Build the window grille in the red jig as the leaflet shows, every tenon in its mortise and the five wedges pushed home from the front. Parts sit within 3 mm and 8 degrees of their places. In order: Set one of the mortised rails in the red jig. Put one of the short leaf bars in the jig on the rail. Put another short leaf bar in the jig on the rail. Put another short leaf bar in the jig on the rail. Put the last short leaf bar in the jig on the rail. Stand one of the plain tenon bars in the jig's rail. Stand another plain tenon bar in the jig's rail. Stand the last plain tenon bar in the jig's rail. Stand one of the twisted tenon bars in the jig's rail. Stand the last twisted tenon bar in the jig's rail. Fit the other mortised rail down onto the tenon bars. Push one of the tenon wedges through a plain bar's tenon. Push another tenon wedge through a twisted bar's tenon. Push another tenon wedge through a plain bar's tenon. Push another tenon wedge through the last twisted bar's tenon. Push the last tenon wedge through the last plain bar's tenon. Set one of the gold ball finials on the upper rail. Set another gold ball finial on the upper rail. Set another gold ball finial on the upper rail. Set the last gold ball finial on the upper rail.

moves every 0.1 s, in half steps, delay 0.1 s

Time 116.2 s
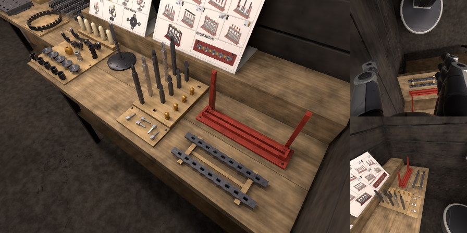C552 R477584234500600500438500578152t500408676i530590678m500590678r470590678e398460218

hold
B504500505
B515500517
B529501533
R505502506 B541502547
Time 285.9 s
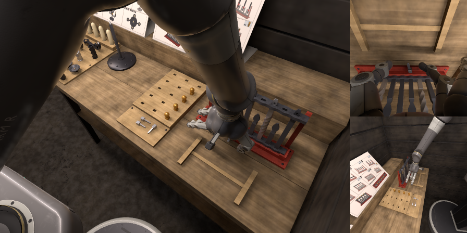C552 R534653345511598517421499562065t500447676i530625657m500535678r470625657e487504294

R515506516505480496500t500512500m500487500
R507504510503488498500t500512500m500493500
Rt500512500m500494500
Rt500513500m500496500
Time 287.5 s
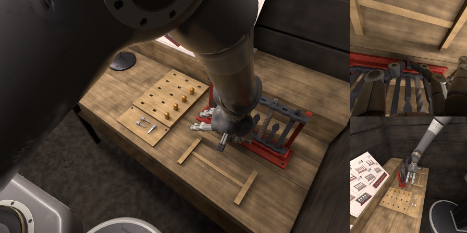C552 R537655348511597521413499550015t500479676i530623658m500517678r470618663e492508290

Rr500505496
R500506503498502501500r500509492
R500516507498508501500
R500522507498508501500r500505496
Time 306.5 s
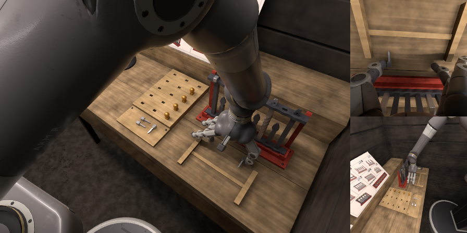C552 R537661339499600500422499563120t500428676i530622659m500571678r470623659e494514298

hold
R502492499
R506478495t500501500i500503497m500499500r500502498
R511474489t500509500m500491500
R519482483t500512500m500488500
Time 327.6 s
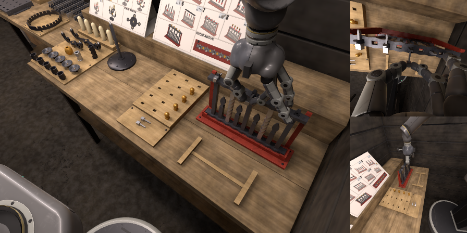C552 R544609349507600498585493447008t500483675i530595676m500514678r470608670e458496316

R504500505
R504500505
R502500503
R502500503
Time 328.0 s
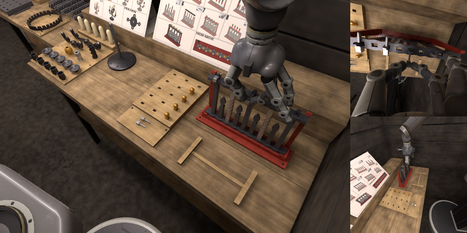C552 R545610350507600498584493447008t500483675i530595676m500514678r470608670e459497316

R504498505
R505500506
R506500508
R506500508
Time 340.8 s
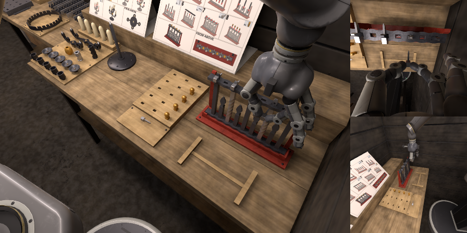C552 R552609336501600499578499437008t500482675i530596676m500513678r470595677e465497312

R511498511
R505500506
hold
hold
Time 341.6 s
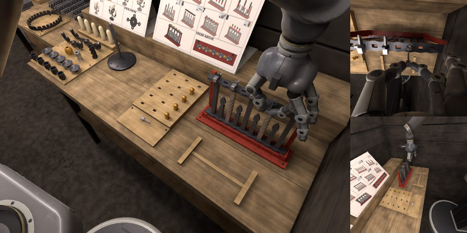C552 R555610339502600502578500437008t500482675i530596676m500513678r470595677e467500313

R506502501
R504500505503500500500
R502500506
R504498502
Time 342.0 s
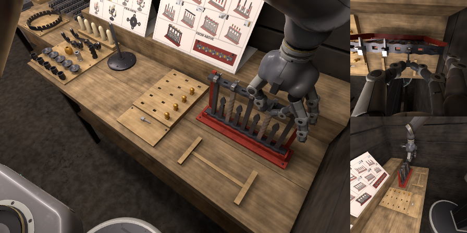C552 R556610340502600506577502437008t500482675i530596676m500513678r470595677e469499311

R504498502
R504500505
R505502506
R505502506
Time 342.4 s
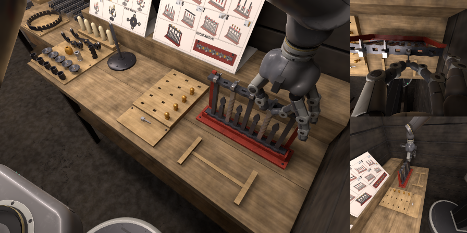C552 R557610341502600506577502437008t500482675i530596676m500513678r470595677e469500312

R506500505
R508500507
R506500508
R506500508
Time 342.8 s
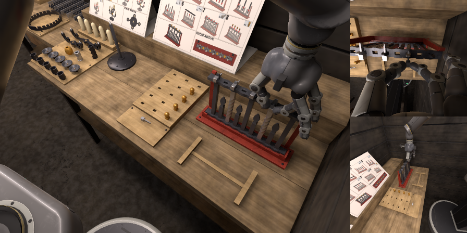C552 R559610342502600506577502437008t500482675i530596676m500513678r470595677e470501312

R506498508
R507498510
R507500510
R507502510
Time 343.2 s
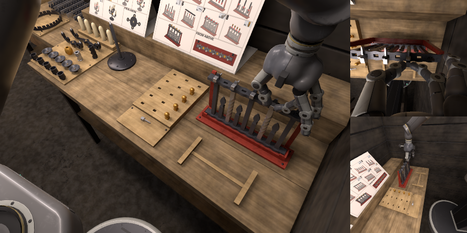C552 R560610344502600506577502437008t500482675i530596676m500513678r470595677e471502313

R507500510
R505500506
hold
R500500500
hold
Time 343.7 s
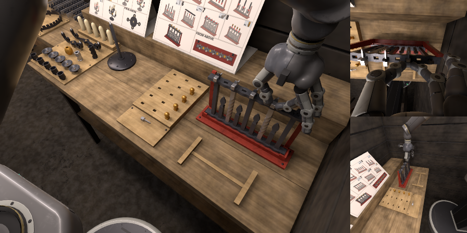C552 R561610345502600506577502436008t500482675i530596676m500513677r470595677e472504314

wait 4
Rt500504499m500495499
Rt500501500m500499500
R500498503t500499500m500501500
R500496503t500497500m500502500
R500486500t500496500m500503500
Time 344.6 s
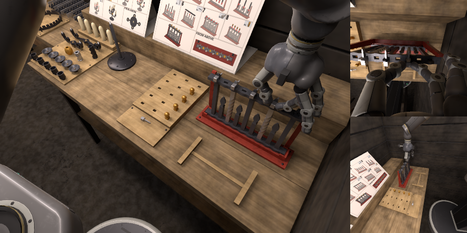C552 R561610345502600506577502437009t500482676i530596676m500514678r470595677e472503314

R499476498t500500499m500499500
R491466495500504500500t500499500i500507497m500504500r500507497
R478464491500508500500t500499500i500516491r500517491
R452474484498518501500i500521487r500521487
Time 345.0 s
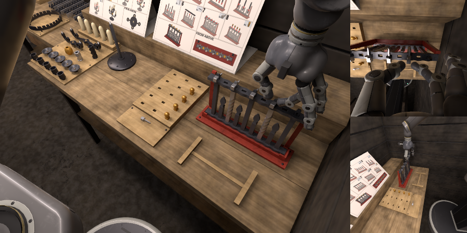C552 R560604345502600506576502435014t500480675i530600675m500517678r470598675e470501313

R427488478498528501500i500518488m500502500r500519487
R414500480497532500500i500511491r500512491
R410510491497534500500i500507494m500501500r500509492
R410522508497536502500r500506495
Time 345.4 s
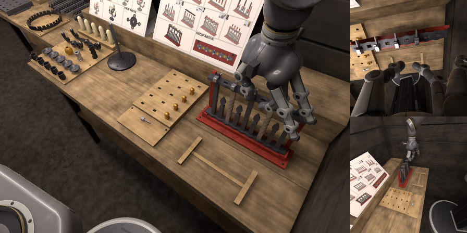C552 R544602341504600505561502420018t500479675i530618663m500519678r470619662e458492310

R411530525497536502500
R414536536497536502500i500505496
R416540539497534502500i500505496
R416542539498534501500i500505496
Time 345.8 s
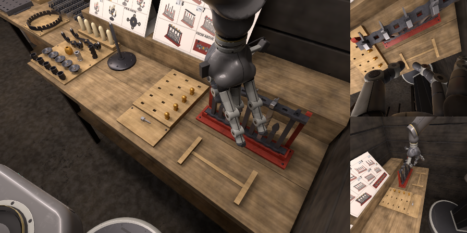C552 R527608345504600503539501408018t500479675i530620661m500520678r470624657e445488312

R418542541498536501500
R416542542500536503500
R418542541500534503500
R418542538498534501500
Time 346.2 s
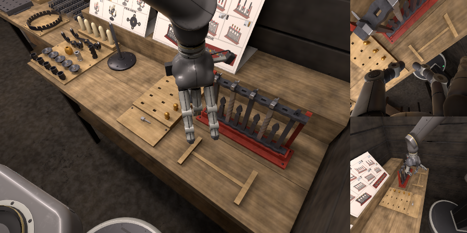C552 R506618355503600501509501400018t500479675i530625657m500520678r470624657e435490318

R421540538498536501500
R419538539500536503500
R417538543500534503500
R416540545500534503500
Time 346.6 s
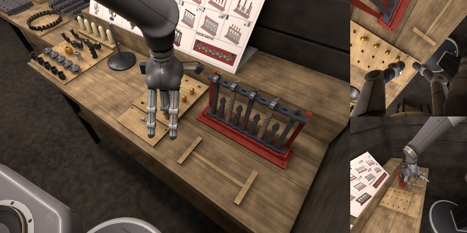C552 R488627363502600499482500402018t500479675i530625657m500520678r470624657e424494325

R416540545501536502500
R416540542501536502500
R420544537500532503500
R437556526501526502500
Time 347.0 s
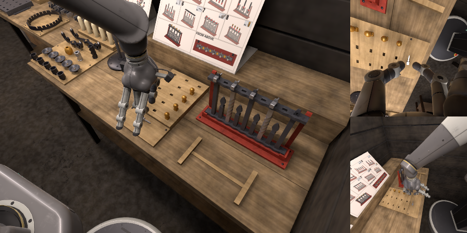C552 R469636372500600499456499410018t500478675i530625657m500520678r470624657e411500331

R458564517501518502500
R479556509501508502500
R494542505
R500526500501500502500
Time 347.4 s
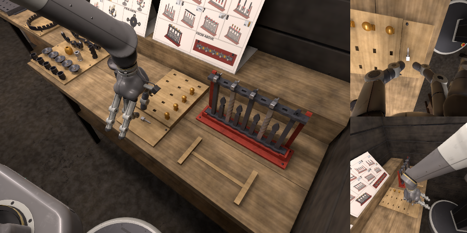C552 R461648376500600499446499416018t500478675i530625657m500520678r470624657e405508337

R502514499
hold
hold
hold
R498510494
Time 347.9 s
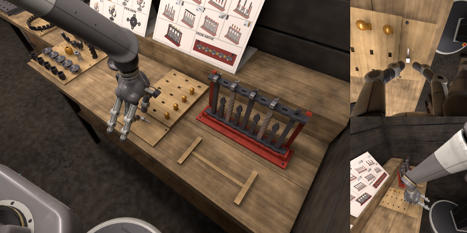C552 R461652376499600499446499416018t500478675i530625657m500520678r470624657e406511339

R495520486502500499500
R496522488
R495518491
R494510489
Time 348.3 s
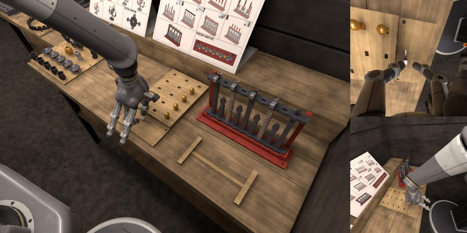C552 R460655374499600500446500416018t500478675i530625657m500520678r470624657e407511340

R491504489
R496500495t500499501
R501498504
R506502511
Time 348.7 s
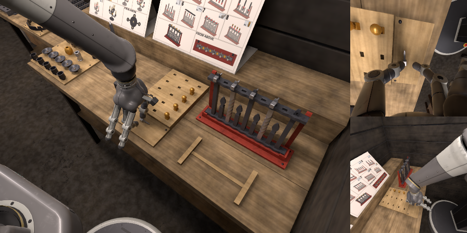C552 R459656372500600500446500416019t500478675i530625657m500520678r470624657e406511340

R507506512
R505510509
R501510502t500505500m500496500
R500508500t500506500m500495500
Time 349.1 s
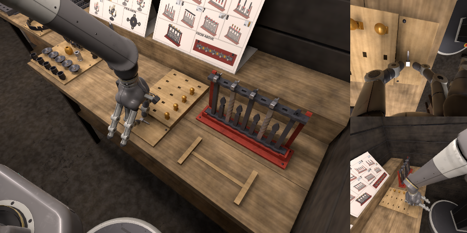C552 R460658375499600500446499416020t500477676i530625657m500520678r470624657e407513341

R500506500m500495500
Rt500506500m500495500
Rt500506500m500495500
R499506498t500501499m500499499
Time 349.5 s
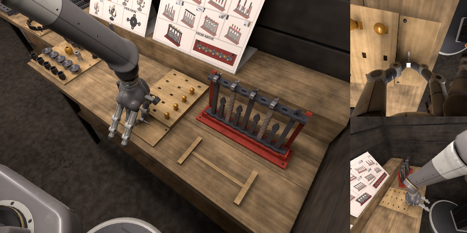C552 R460658375500600500445500416011t500482676i530625657m500515678r470624657e407514342

Rt500503498i500498502m500495497r500499501
R498506497t500506497i500493506m500490496r500495504
Rt500507497m500489496r500493506
R498502497i500493506r500493506
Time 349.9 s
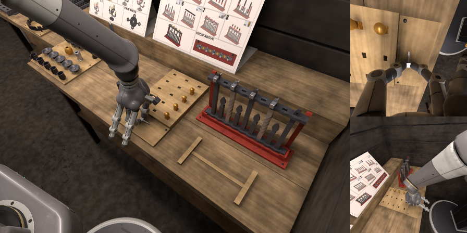C552 R460659375500600500445500416008t500483676i530621660m500514678r470622660e407514342

R498492497i500492506r500492506
R499478498i500492506r500492506
R499454498i500492506r500492506
R500434497500498500500i500492505r500492505
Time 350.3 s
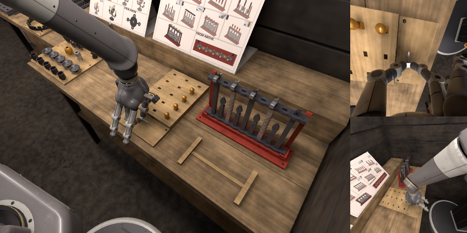C552 R460655374500600500446500416007t500483676i530612667m500514678r470612667e407512341

R511420491499494498500
R527416482497488500500
R551434468498478501500i500495503r500495503
R575458457498470501500i500494503r500494503
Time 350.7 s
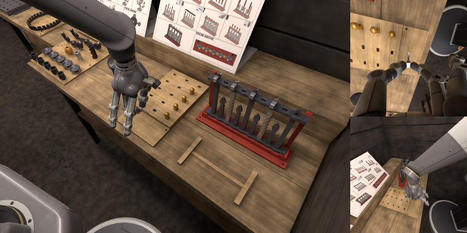C552 R464638372500600500452500412007t500483676i530605671m500514678r470605671e405502332

R586470451498464501500
R585472450500464500500
R583470447499464498500i500496501r500497501
R581470445499464498500i500496502r500496501
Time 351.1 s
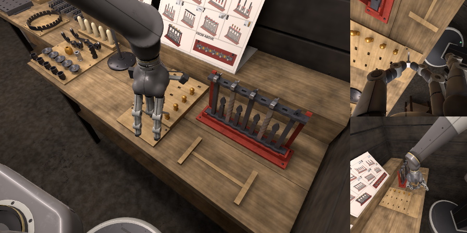C552 R482631361500600500477500403007t500483676i530599674m500514678r470599674e418495327

R583474447500464500500
R584476448500464500500
R584474448499466498500
R583474447497466500500
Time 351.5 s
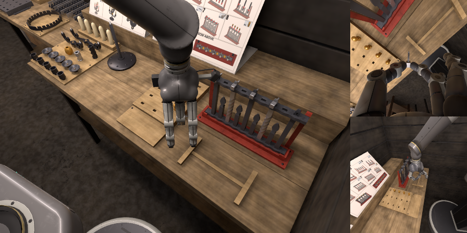C552 R499626351500600500502500400007t500483676i530596676m500514678r470595676e431491321

R580476446499464498500
R581476448499464498500
R582476449500464500500
R582476452500464500500
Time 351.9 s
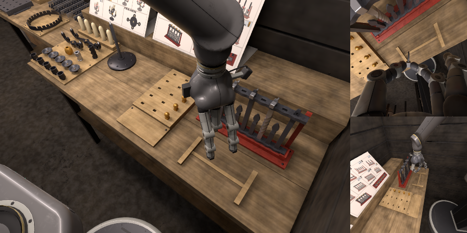C552 R519620338501600499532499405007t500483676i530596676m500514678r470595675e443490315

R582474449499464498500
R581472448499466498500
R581472448500466500500
R583476451500464500500
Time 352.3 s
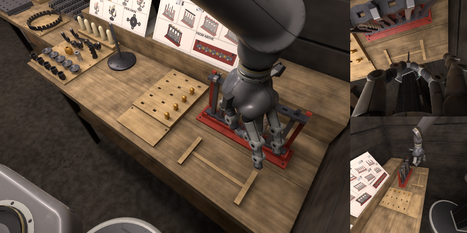C552 R537614327501600499557498418007t500483676i530596676m500514678r470595675e454490310

R586478461500466500500
R589482475500470500500
R582490505500478497500
R570498532500488497500
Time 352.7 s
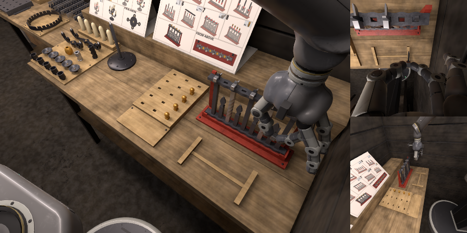C552 R557609320501600499575498434007t500483676i530596676m500514678r470595675e467495306

R550500542
R532500536
R520498523
R510498513
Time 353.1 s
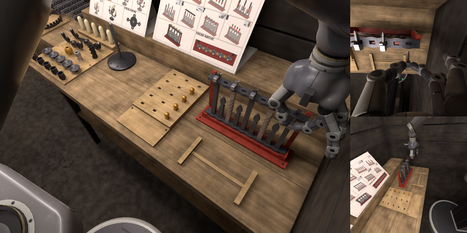C552 R567609328502600499577498437007t500483676i530596676m500514678r470595675e475503310

hold
hold
hold
R500500503
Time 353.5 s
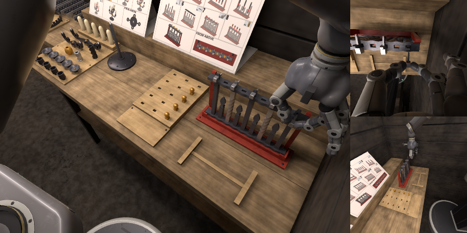C552 R567609329502600499577498437007t500483676i530596676m500514678r470595675e476504310

R499502506502500499500
R499504506
R498502501
hold
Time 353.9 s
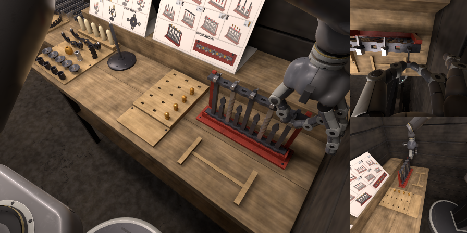C552 R567610330503600500577498437007t500483676i530596676m500514678r470595675e476504310

hold
hold
R500500500500502497500
R500500500498504494500
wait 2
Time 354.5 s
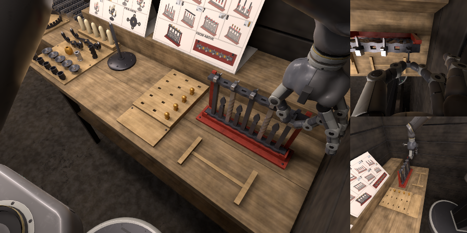C552 R567610330505600499576496435007t500483676i530596676m500514678r470595675e474503311

hold
hold
R500498503
R502500506499500498500
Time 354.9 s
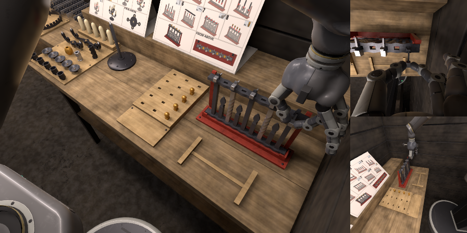C552 R567610330505600499576495435007t500483676i530596676m500514678r470595675e474503311

R504500505
R504500505
R504500502
R504500502
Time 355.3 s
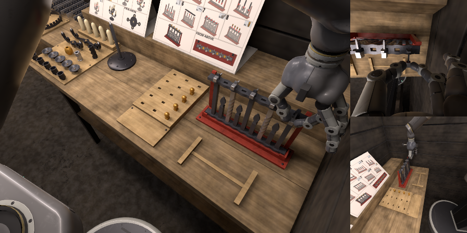C552 R568610331506600498576495435007t500483676i530596676m500514678r470595675e474504312

R504500505
R505500506
R506500508
R507500510
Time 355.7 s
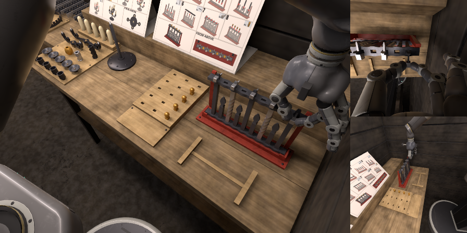C552 R569610332506600498576495435007t500483676i530596676m500514678r470595675e475505312

R506500508
R506500508
R506498508
R506498508
